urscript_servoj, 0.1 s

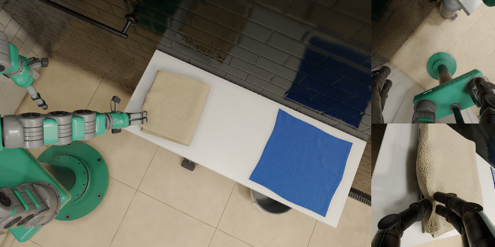R joints 7 -1 -20 33 77 7 -6, 597 -310 1059, 66 -28 -70, 33 -72 61, 4, tips 0 -12 146, 12 9 147, -12 9 147. L joints -33 5 -1 12 1 39 94, 433 -51 1248, 0 0 -100, -50 -86 0, 126, tips 0 75 145, 12 -74 147, -12 -74 147. Camera 525 -603 2175, 14 14 -98, 69 -72 0
servoj([0.1282, -0.0160, -0.3537, 0.5744, 1.3521, 0.1137, -0.1026]) # right
rq_move(248) # right
set_thumb([0.000, -0.012, 0.146]) # right
set_index([0.012, 0.009, 0.147]) # right
set_middle([-0.012, 0.009, 0.147]) # right
servoj([-0.5841, 0.0863, -0.0095, 0.2102, 0.0209, 0.6807, 1.6421]) # left
rq_move(0) # left
set_thumb([0.000, 0.075, 0.145]) # left
set_index([0.012, -0.074, 0.147]) # left
set_middle([-0.012, -0.074, 0.147]) # left

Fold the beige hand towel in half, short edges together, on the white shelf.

servoj([0.1291, -0.0161, -0.3517, 0.5745, 1.3496, 0.1103, -0.1090]) # right
rq_move(255) # right
set_thumb([0.000, 0.015, 0.131]) # right
set_index([0.012, -0.013, 0.136]) # right
set_middle([-0.012, -0.012, 0.136]) # right
